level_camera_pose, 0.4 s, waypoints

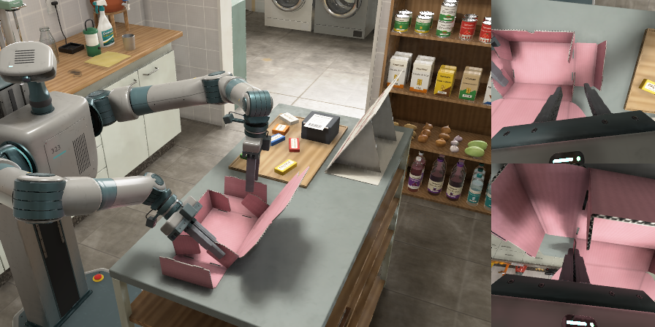R -82 936 1059, 73 61 -30, 38 0 92, 2. L 6 860 1288, -7 100 -1, 20 3 98, 56. Base. Camera 992, -1 52 85, 100 1 0
R480734515573561470538500592002 L502715572493600499520503598056 B500500500

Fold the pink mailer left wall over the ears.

R480734515573562470539500592000 L504730570495600502538500592056
